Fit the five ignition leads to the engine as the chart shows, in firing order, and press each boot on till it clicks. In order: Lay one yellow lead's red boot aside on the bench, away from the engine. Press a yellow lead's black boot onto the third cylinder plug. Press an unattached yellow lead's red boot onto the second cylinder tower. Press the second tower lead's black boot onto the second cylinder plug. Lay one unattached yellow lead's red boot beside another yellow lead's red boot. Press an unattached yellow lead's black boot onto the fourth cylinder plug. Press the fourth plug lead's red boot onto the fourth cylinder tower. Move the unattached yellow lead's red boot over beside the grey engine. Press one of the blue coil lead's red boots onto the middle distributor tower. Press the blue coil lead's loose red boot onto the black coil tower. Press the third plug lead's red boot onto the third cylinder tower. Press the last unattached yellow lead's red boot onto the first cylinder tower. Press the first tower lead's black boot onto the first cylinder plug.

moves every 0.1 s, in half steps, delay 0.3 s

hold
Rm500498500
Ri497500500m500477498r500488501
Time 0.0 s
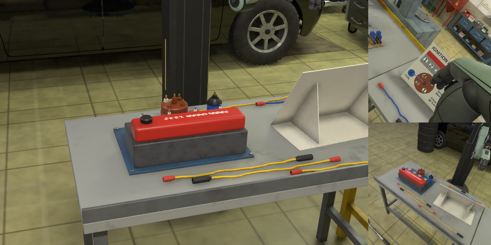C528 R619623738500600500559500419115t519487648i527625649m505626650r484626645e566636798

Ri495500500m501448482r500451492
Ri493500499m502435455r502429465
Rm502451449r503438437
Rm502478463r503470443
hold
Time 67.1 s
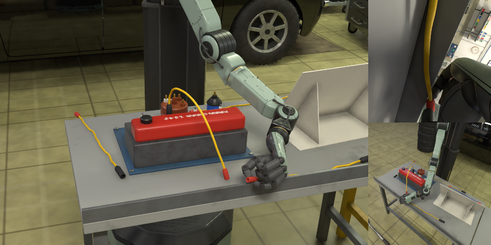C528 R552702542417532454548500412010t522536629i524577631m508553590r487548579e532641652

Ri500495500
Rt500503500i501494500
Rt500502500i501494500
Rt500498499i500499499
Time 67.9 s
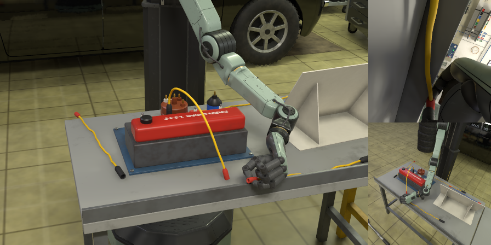C528 R552702542417532454548500412005t522538629i524570631m508553590r487548579e532641652

Rt501506498i501493497m500500496r500500497
Ri501493497m500500496r500500497
Rm500500496r500500497
Rt501509497i502491496m500500496r500501497
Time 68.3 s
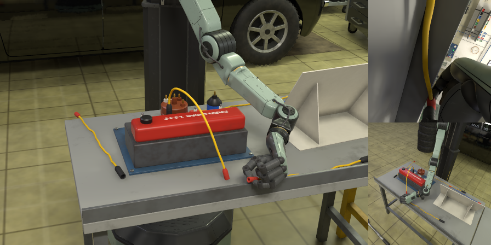C528 R552702542417532454548500412002t522539627i524570630m508552585r487548575e532641652

R500496500t502514494i503486492m500500496r500501497
R500492502498500502500t502515494m500500496r500501497
R498488502497500505500t502515493i503485491m500501497r500501497
R499482506496500509500t501515494i502484491r500501498
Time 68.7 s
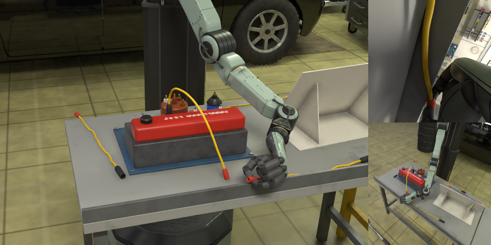C528 R552702542417532454548500412002t523540628i525569631m508552580r487549572e532641652

R496476511494500509500m500502499r500502499
R495476513494502509500t503513495r500502499
R496488509
hold
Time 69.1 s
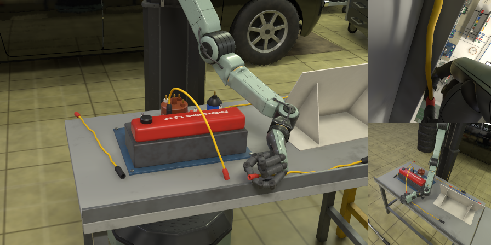C528 R552699543416527453549500413000t521542627i531568631m508553577r487550568e531642653

hold
hold
R502480508495492507500
R504458518491482516500t505512495
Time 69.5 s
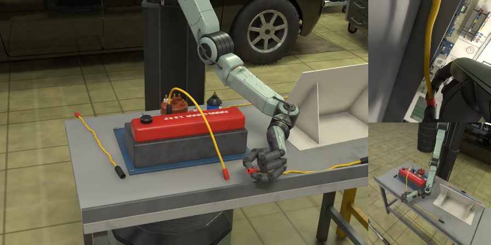C528 R551697545415524454548500412001t521542627i529569631m508554576r487552567e530644655

R504444532490478520500
R506436540489478525500t505511496
R501432547489482525500
R494432550490486522500
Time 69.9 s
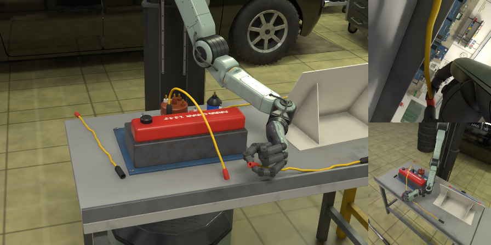C528 R552690547418516446555501417001t521542627i529569631m508554576r487552567e526648660

R486432560490492520500
R477432570490498520500
R471440577488506521500
R466452582486514523500
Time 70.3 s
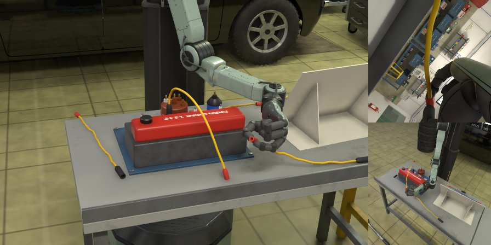C528 R552675557424499435565505424001t523541627i528569631m508554576r487552567e515657674

R462462583484522524500t504511496i499486491
R458468586484528520500
R457472588484528513500
R457476588485526507500
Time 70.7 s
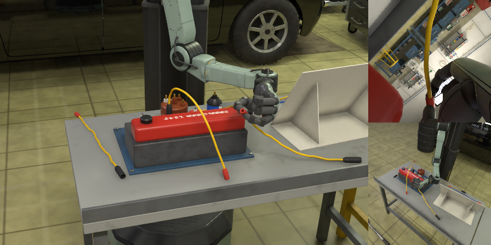C528 R545662574422482440560508420001t523541628i528569631m508554576r487552567e506662686

R455482589488524502500
R451490589491522498500
R449496592494518491500
R447496592496516482500
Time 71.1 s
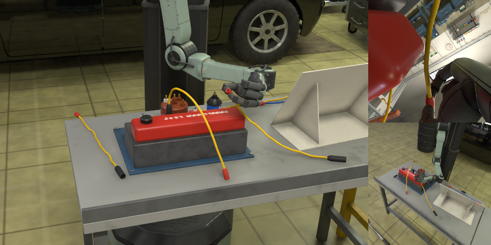C528 R536655594415470457544504410002t524541628i528569631m508554576r487552567e501663692

R452496585499512476500
R463498571500506471500
R478498545500504478500
R491500518
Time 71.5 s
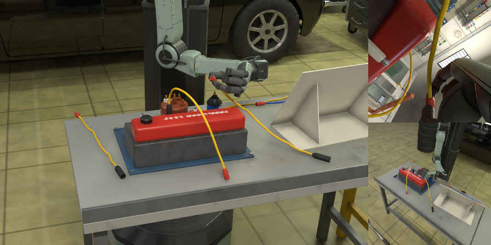C528 R525654614408477468534497406002t524540628i528569631m508554576r487552567e492664698

hold
hold
hold
hold
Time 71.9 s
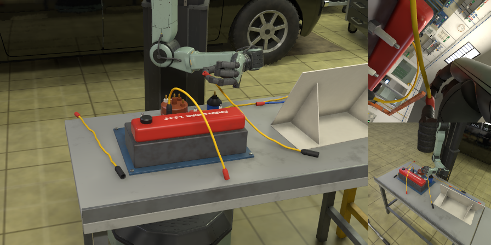C528 R520655623406489469532493405002t525540628i528569631m508554576r487552567e486664701

B498500497
B495500490
Rt504512496 B490500481
B484500473
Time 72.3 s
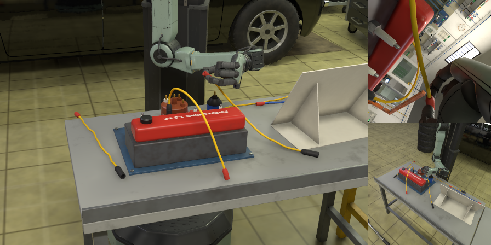C528 R520655623405489470531493405002t525540628i528569631m508554576r487552567e486664701

B479501465
R498498502 B476501457
B472501452
B468502446
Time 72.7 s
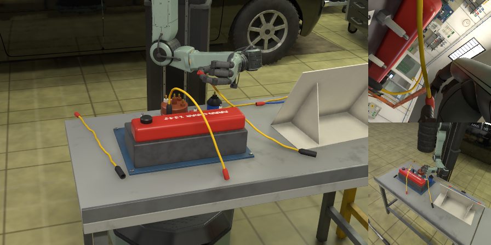C528 R515655626404489476525493403002t526540629i528569631m508554576r487552567e486664705

B466502440
B465502438
B463502437
R500500500 B462502435
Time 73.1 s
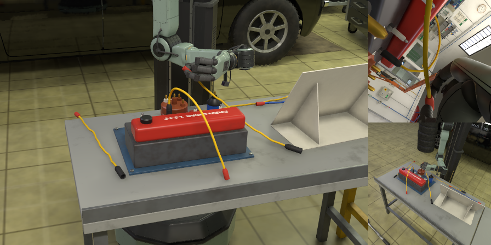C528 R502655636401489491509493401002t527540629i528569631m508554576r487552567e486664718

B462502435
B463502436
R500500500 B465502440
B467502443
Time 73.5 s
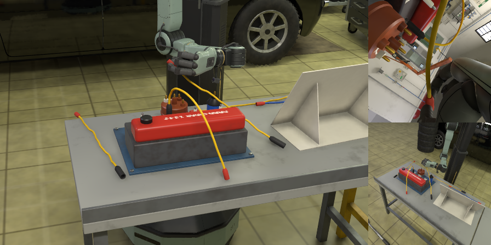C528 R489655652401489511490493401002t527540629i528568631m508554576r487552567e489664735

B470502448
B473502454
B477501462
B481501470
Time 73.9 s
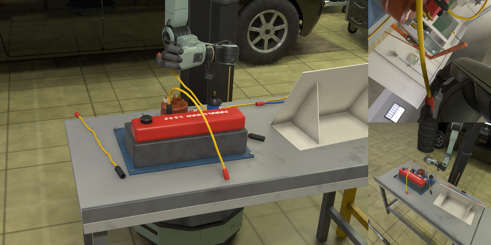C528 R480655668405489529472493404002t527540629i528568631m508554576r487552567e495664751

B486501476
R500500498 B491501484
R502500498t501512495 B496501493
hold
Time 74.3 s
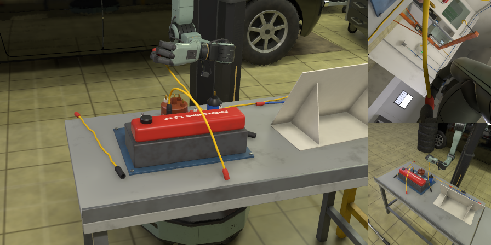C528 R476655679409489539461493408002t527540629i528568631m508554576r487552567e501664760

hold
hold
hold
R504498481499498515500 B500500500
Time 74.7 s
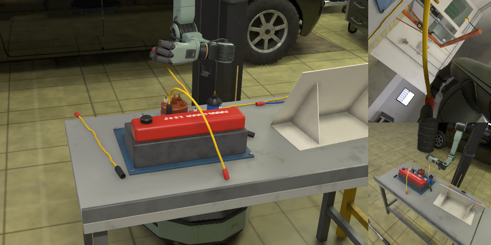C528 R475655681410489541459493409002t527540629i528568631m508554576r487552567e503664762

R508496458495494527500t501513495i500486491
R516496438488490523500
R524498428482488510500
R529498433476488493500t501513494i499485490
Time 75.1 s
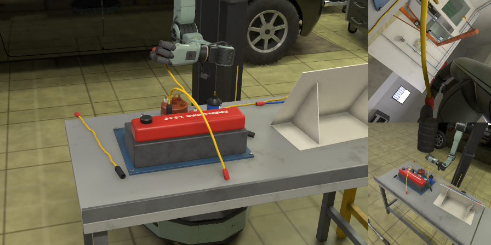C528 R476654678410482540461489408002t527540629i528568631m508554576r487552567e503665761

R528500445475488478500
R519498462476488474500
R509494474476492472500i503487492
R504492479474494473500
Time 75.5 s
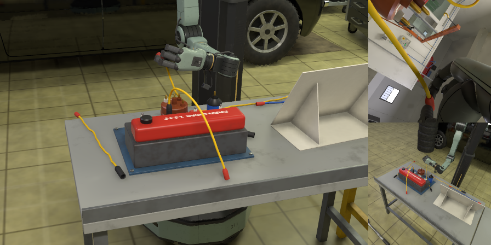C528 R481654663408486536468474409002t526540629i525568630m508554576r487552567e508664750

R506494478474496473500
R504498477473500475500
R501500473471502477500
R497504476471504477500
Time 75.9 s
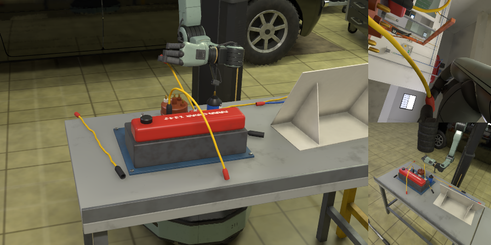C528 R483654657406511531467463413002t527540629i526569630m508554576r487552567e511663745

R498506478469504480500
R498508480469504480500
R500510482469504478500
R501508484469504478500
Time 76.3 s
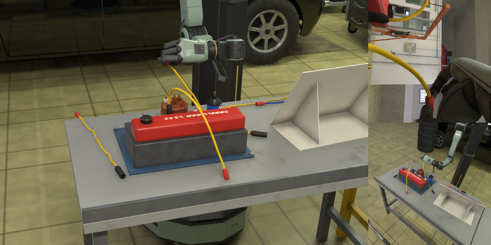C528 R483655651410534528458452423002t527540629i526569630m508554576r487552567e513662739

R499508486471504477500
R499510486473504477500t499513494i501486491
R501510484473504475500
R501512484473504475500
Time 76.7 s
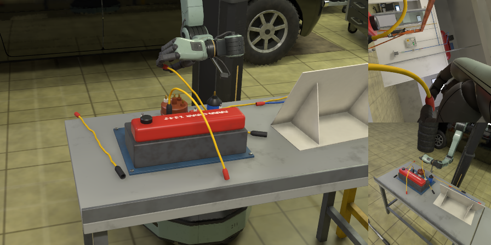C528 R484658647418554520447443438002t527540629i526569630m508554576r487552567e514661736

R501512485474502475500
R504514487474502473500
R504514489474502473500
R504514487476502472500
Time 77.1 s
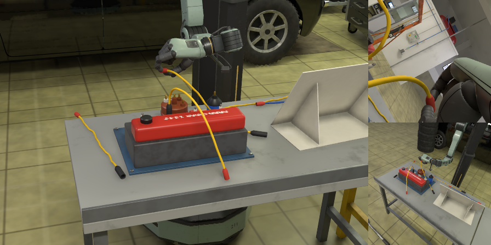C528 R484662643430571509434442452002t525540628i524568630m508554576r487552567e514661734

R504514487476502472500
R505516487476502472500
R505516487478500472500
R506516489478500470500
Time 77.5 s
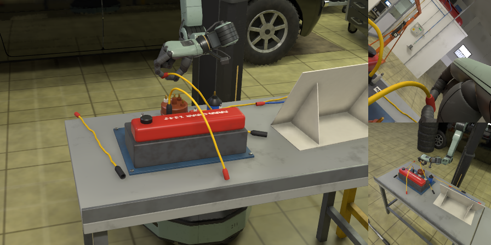C528 R486666640447585495422449463002t525540628i525568630m508554576r487552567e512661734

R506516489478500470500
R504516487478498470500
R504514487478496470500
R504514489478496470500
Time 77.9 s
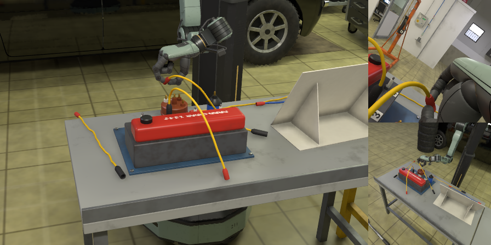C528 R488670636466592480412462472002t525540628i525568630m508554576r487552567e511662736

R504514491480496469500
R504514491480494469500
R504512491480494469500
R503510495480494469500
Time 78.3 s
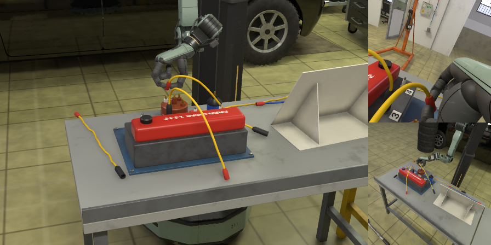C528 R490673632488592464406478475002t525540628i525568630m508554576r487552567e508663741

R504508497480494471500
R502504500486496482500
hold
hold
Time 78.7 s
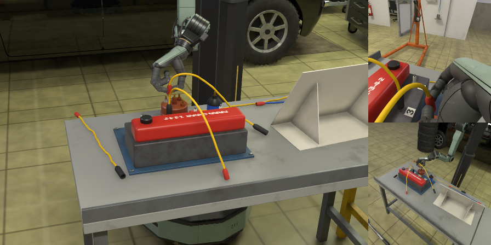C528 R492676630511586450404496472002t525540628i525568630m508554576r487552567e505664748

hold
hold
hold
hold
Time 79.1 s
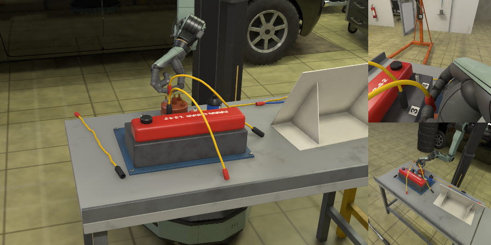C528 R492676630516583447404500471002t525540628i525568630m508554576r487552567e504664752

hold
hold
Rt499511495i502488493m500500499
Rt499508497i502491495
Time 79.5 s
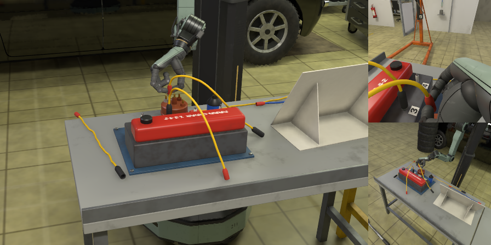C528 R492676630516583447404500471002t525540628i525568630m508554576r487552567e504664752

Rt498505499i501493497
hold
Rt500506498
hold
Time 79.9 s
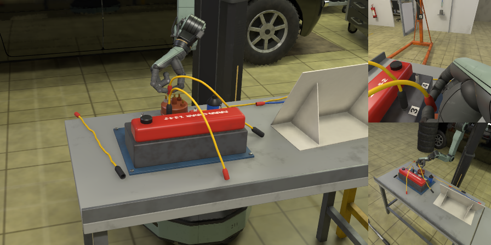C528 R492676630516583447404500471003t523540629i525568630m508554575r487552567e504664752

hold
hold
R500504498500498498500
R501508496497496495500
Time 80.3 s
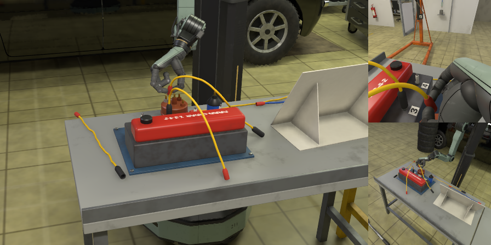C528 R492676630516583447404500471003t522539629i524569631m508554575r487552567e504664752

R501508494495494493500
R501508494495492495500
R501510496495492495500
R502512498495492495500
R500512498495494495500
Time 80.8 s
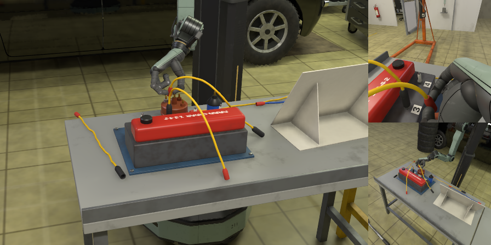C528 R492677629520581445405502468003t522539629i524569631m508554575r487552567e504664753

R500510498495494495500
R502510498495494495500
R500510500
R498512502
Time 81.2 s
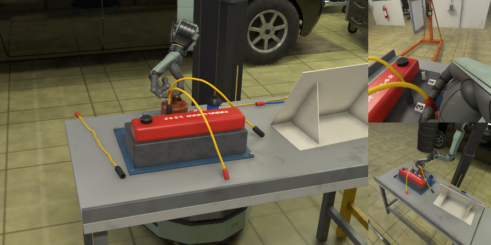C528 R493680628526579444407504463003t522539629i524569631m508554575r487552567e504664756

R499512504
R499510504502500502500
R496506503511500504500
R496504503522502506500
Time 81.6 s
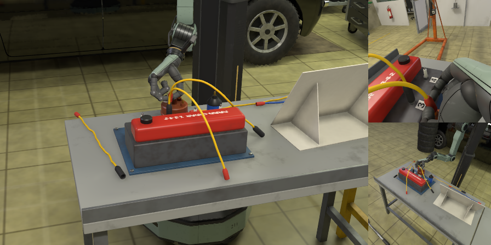C528 R493682628529577443408506460003t522539629i524569631m508554575r487552567e504665758

R496504503526502507500
R498504502528500509500t501508497
R498502502528500509500t501509496i502492495
R498502502526500507500t501510496i502491495
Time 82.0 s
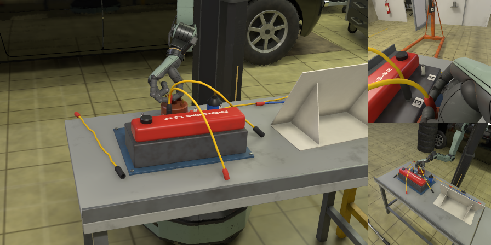C528 R493684629527582449408506461003t523539629i524568631m508554575r487552567e504664755

Rt500511495i502490494
R499502504504500501500t500513494i502489494
Rt500514493i502488493
Ri502487493
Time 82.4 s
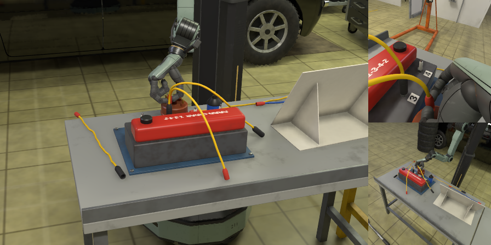C528 R492684629522592466407509463003t524539629i525568630m508554575r487552567e504663743

Rt500512494i502488493
R499502506498502500500t499510495i502490495
R499504506496502501500t499508496i502492496
R499504506496500501500t499507497i501493497
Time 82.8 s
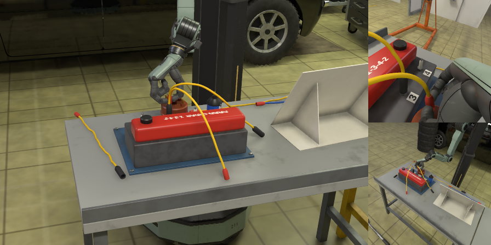C528 R492684629521592468407509463003t524539629i524568630m508554575r487552567e504663742

R497506507t499506497i501494497
R497508505t498505497
R498508502t498505498i500495498
R500508502
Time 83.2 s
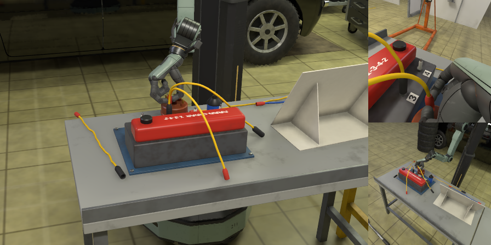C528 R492684630521592466407507464003t524539629i525568630m508554575r487552567e504663743

Ri500496498
Rt499505498
hold
Rt499504499
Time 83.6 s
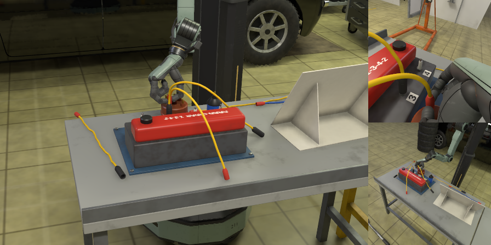C528 R492685630520592466407507464003t524539629i525568630m508554575r487552567e504663744

hold
Rt499507498i501494498m500499501r500500501
Rt500512495i502489495m500499503r500499502
Rt501517492i503485492m500499502r500499501
R500508502496500501500
R500510502494500499500t501517492m500501499r500501499
R498514502494500499500
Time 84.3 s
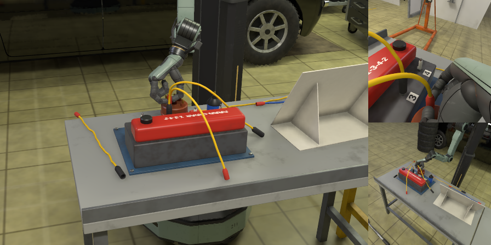C528 R492685630520592466407507464002t523539629i525568630m508553577r487551569e504663744

R498518500
R498522500
R500526500
R500528500
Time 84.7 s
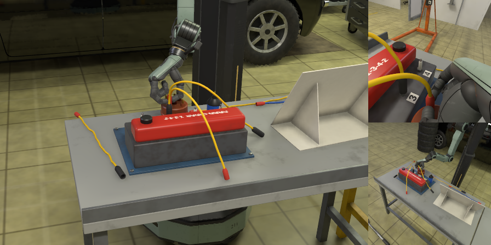C528 R492685630520590462407506463003t524539628i525568630m508554577r487552568e504664746

hold
R500522500
hold
hold
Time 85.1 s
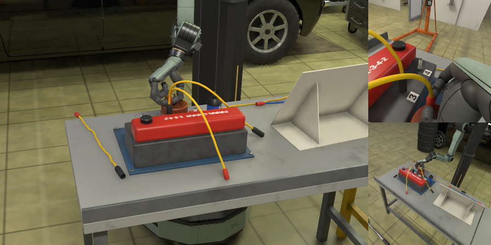C528 R492686630520590462407505463003t524539628i525568629m508554576r487552568e504664747

R500512500t500516493i502486493m500500499r500500499
R500504500500500500500t500511496i501490496
R500504500t500504499i500496499m501500500r499500500
Rt501500500i501500500m500500501r500500501
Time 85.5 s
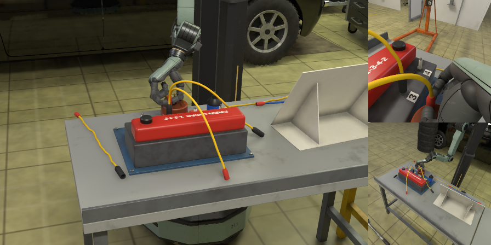C528 R492686630520590462407506463003t524539628i525568630m508554576r487552568e504664747

Rt501499500
Rt500499499i500501499
Rt500498500i500501500
Rt500496500i500504499
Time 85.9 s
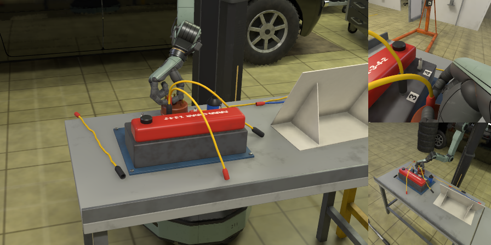C528 R492686630520590462407505463004t524538629i525568630m508554576r486552568e504664747

hold
Rt500496500i500502500
hold
R504500497t501495501i500501501
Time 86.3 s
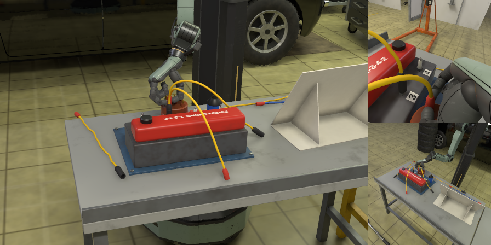C528 R492686630521590462407506463007t524537628i525571629m508554577r487552568e504664748

R504494499
R502484500t500494501i499504500m500499502r500499502
R499476504t500495501i499505500m500499506r500498505
R496474511t498498500i498505500m500500507r500499506
